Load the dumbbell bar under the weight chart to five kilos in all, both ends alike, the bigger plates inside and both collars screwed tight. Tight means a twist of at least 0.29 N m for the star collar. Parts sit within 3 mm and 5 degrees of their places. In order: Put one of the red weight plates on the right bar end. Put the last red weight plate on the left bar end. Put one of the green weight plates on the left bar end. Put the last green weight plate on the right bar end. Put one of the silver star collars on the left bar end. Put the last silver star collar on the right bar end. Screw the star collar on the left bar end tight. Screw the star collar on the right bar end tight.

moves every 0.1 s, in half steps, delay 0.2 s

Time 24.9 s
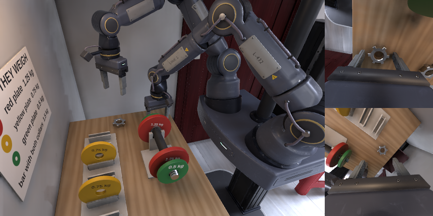C534 R453582397500600500415500553076e510498444 L494627409500600500409500459076e541513379

L500498500500500500490
R502502499 L502498499500500500490
R501524504 L502490499502496501490
R500552513 L503476497504492501500
R498576520e472524509 L502452494508486502500
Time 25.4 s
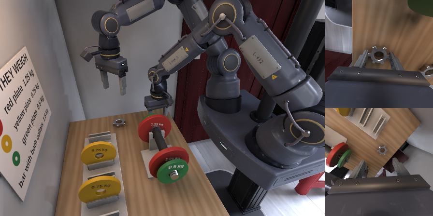C534 R453582397500600499415500553076e510498444 L494627409500600500409500459057e541513379

R498584522e469528507 L505432491512478503500
R499588518e466532503 L505416483516470503500
R499590516e465534498 L506408473520466502500
R500586513e466536496 L507408460522464502500
R500580508e467536492 L510412453523462500500
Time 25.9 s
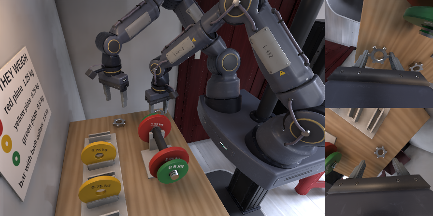C534 R452600401500600500415501553076e504503445 L495615408497600508416502445057e546503372

R501568502e469534491 L512420443525462499500
R502554501e476528491 L513428433526462497500
R502528499e485516494 L517440428526464495500
Re494506498 L516446423526464495500
R502498499 L516452417529464494500
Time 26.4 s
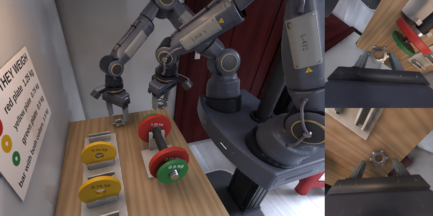C534 R451620403500600500415501553076e497511443 L497593395491596527439516423057e557488351

L517458413529464492500
L518468411530466490500
R502498501502500501500 L518476411528468489500
L518482409531470488500
L518486409531470488500
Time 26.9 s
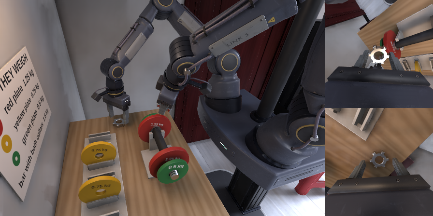C534 R452621403500600500415500553076e496512443 L501582374485587547467540415057e568482327

L517494407531470486500
L517500407532470482500
L516506409535472481500
L517512407537472480500
L516522411540472478500
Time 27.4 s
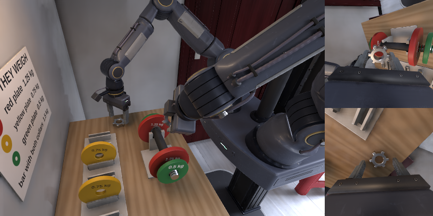C534 R452621403500600500415500553076e496512443 L505580351479574565496565424057e575483313

L515530413541472474500
L513538420544474471500
L513548429549474468500
L509562442554476464500
L505570460554478464500
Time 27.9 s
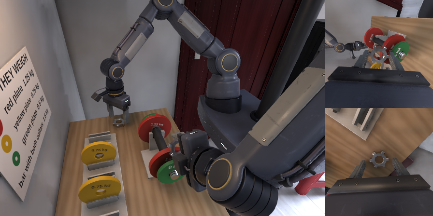C534 R452621403500600500415500553076e496512443 L508586328474552581528585455057e563491302

L501570484550484465500
R502498501 L498564501543488469500
L497546512531494478500
L499528510519496487500
L500510506508498494500
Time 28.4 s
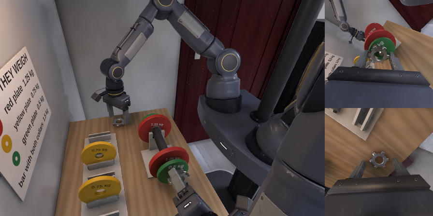C534 R452621403500600500415500553076e496512443 L509603319471520593558581501057e543517285

L501502504
hold
hold
hold
hold
R501500504
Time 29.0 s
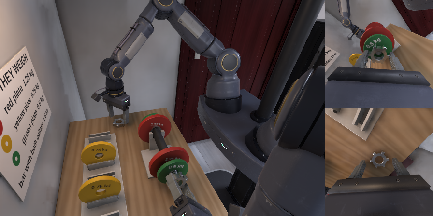C534 R452621403500600500415500553076e496512443 L508607320470514594563577509057e540524283

L501498502
hold
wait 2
R500508500500498500500
R500518500
R502524501498498499500
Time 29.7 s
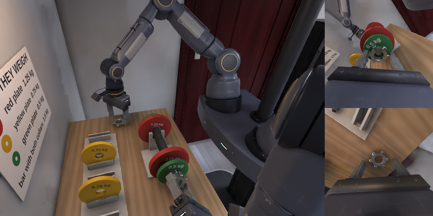C534 R451621403500600500415500553076e496512443 L508607321470514594563577509057e540524283

R502522501
R502516501
R502510501
R502504501
hold
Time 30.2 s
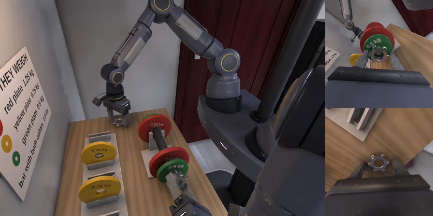C534 R451627403500600500415501552076e494515443 L508607321470514594563577509057e540524283

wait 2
R502498501500500500460
R502498501500500500460
R502498501500500500460
R502500501500500500460
R502500501499500502460
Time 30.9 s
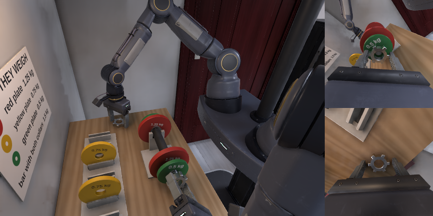C534 R451627403500600500415501552067e494515442 L508607321470514594563577509057e540524283

R502500501499500502490
R502494501498500499490
R502484501492500498490
R507466498479500494500
R517444492460502486500
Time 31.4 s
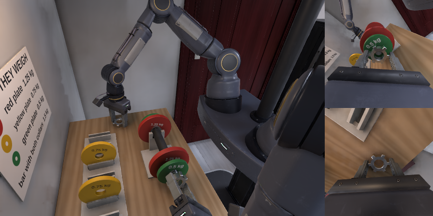C534 R451627403501600499415501552058e494515443 L508607320470514594563577509057e540524283

R532432484439502480500
R551428475422502475500
R568436466414502473500
R583450460409502469500e528590631
R590466456407500469500e522628625
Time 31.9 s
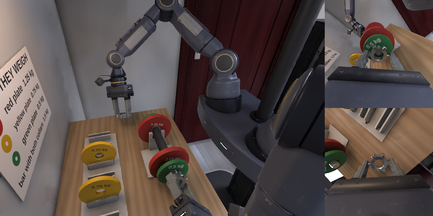C534 R459612399515587454418537544058e500516464 L508607321470514594563577509057e540524283

R593478459408500471500e521660613
R588486461414502473500
R574494469426502476500
R557500477441500481500
R537502486462500487500
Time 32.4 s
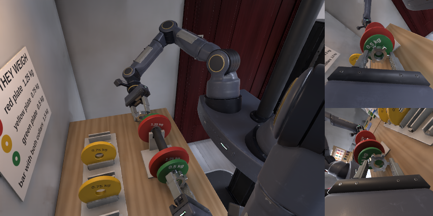C534 R481606389529526408433575500058e507547493 L508607321470514594563577509057e540523283

R521500494481500492500
hold
R504500499498500499500
hold
hold
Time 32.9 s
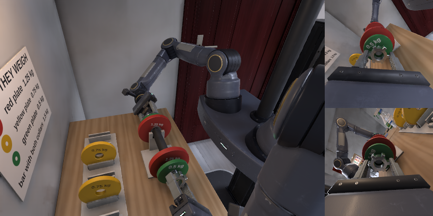C534 R487607387530500405440578481058e510569498 L508607321470514594563577509057e540524283

R503498497 L501498502501500502500
R504498493 L501498504503500503500
R505498491 L500498506506500502500
R505498491 L500498506508500502500
R505498491 L500498508510500503500
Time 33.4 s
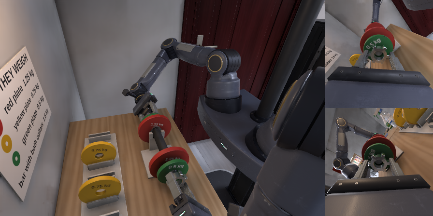C534 R488607386530500405440578481058e510569498 L508607321470512595563577510057e540524283

R505498491 L500498508510500503500
R504498493 L500498508510500503500
R504498493 L500498508510500503500
R504498495 L500498506510500503500
R504498495500500500500 L500498506
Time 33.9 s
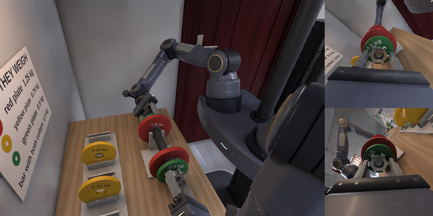C534 R488607383530500405440578481058e509570497 L507607323470504595561578516057e539528281

hold
hold
R502500499514500454500 L501498504488500549500
R502500499529500408500 L501498502474500595500
R502500499536500385500 L501498502468500616500
R502500499539500382500 L502498501466500617500
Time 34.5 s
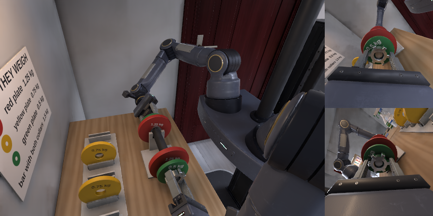C534 R489607383530500405449584483058e508568496 L507607324470502595552584515057e539530280

R502500499539498380500 L502498501465500619500
R502500499539498380500 L501498502465502619500
R502502499539498382500 L501498502463502618500
R502502499538498384500 L501498502463502618500
R504502499538498384500 L501498502463502618500
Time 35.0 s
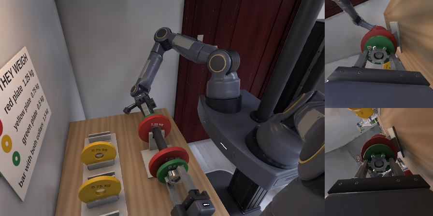C534 R489607383530499405547587514058e500554488 L507607324469501595454587484057e546531273

R504502501538498384500e478466460 L501498502464502615500e522508481
R504502501538498384500 L501498502464502615500
R504502501538498384500 L501498502464502617500
R504502499537498382500 L501498502461502620500
R504500499537498382500 L501498502461502618500
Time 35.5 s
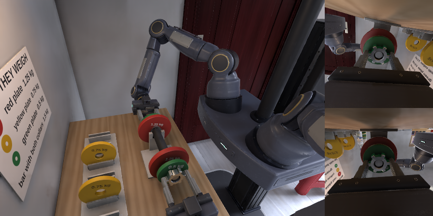C534 R489607383530499405595498530058e495543478 L507607324469500595405499469057e553533267

R504500499536498383500 L501498502462502616500
R504500501536498383500 L501498502462502616500
R504500501536498385500 L501498502462500614500
R504500501537498382500 L501498502461500618500
R504500501537498382500 L501498502461500618500
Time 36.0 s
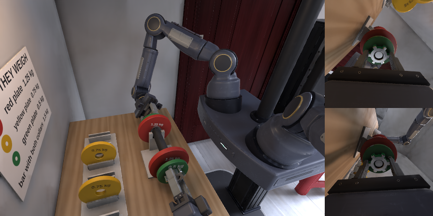C534 R489607382529500404543411513058e491536467 L507607324470499595457411486057e561538261

R504500501532498391500 L501498502464500608500
R504500501521498427500 L501498502475500572500
R504500501509498469500 L502498501489498530500
hold
hold
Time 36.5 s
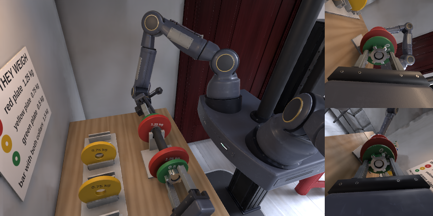C534 R489607382530500405455412486058e488532458 L507607324470499596546412514057e570544257

R504500501498498499514 L502498501498498499514
R502500501498498501511 L501498502498498499511
hold
L502500501499498498500
hold
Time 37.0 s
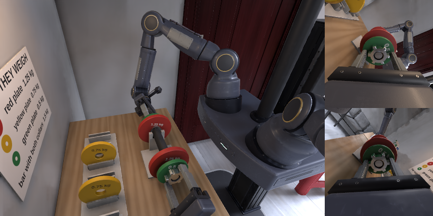C534 R489607382530500405453413485058e488532458 L507606325470499595548413514071e570544256

R502498501499500502500
hold
R502498501498500506500 L500498500501500496500
R502500501494500521500e502508513 L500498500506500479500e485490508
R501500502486500542500 L502498501512500458500
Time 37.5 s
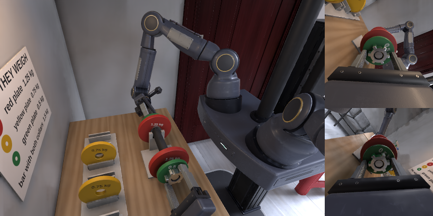C534 R489607382530500405454413485069e488533458 L507607325469500595547413515068e571544256

R501498502476500574500 L501498502524500426500
R501498502468500601500 L501498502534500399500
R502500501464500615500 L501500502538500386500
R502500501463500618500 L501498502537500382500
R502498501463500620500 L502498501537500382500
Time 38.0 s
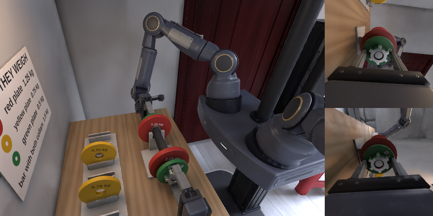C534 R489607382530500405511401504069e489535463 L507607325469500595489401496068e565540259

R501498502461500618500 L502498501536500383500
R502498501461500618500 L502500501538500384500
R502498501463500618500e516532544 L501498502539500382500
R502500501463500620500 L502500501539500380500
R501500502463500618500 L502498501537500382500
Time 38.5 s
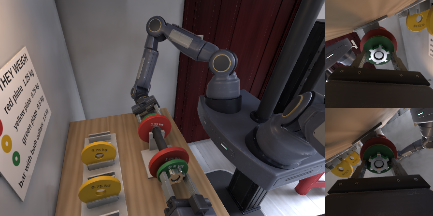C534 R489607382530500405590466529069e492540473 L507607325470500595410466471068e556534265

R502500501463500618500 L502500501537500380500
R502498501463500618500 L502498501537500382500
R502498501461500620500 L502500501537498380500
R502498501461500620500 L502498501537498382500
R502498501464500617500 L501498502538500384500
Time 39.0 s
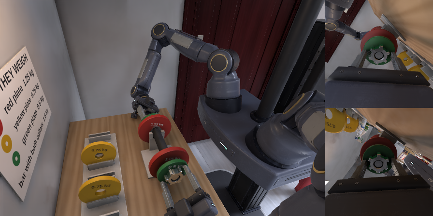C534 R489607382530500405568570522069e497549484 L507607324470500595431569478068e548532271

R502498501463500618500e529556536 L502498501539500380500
R502498501463500618500 L502500501537500382500
R502500501465500611500 L502500501535500389500
R502498501477500570500 L501498502523500430500e480500519
R500500500491500531500
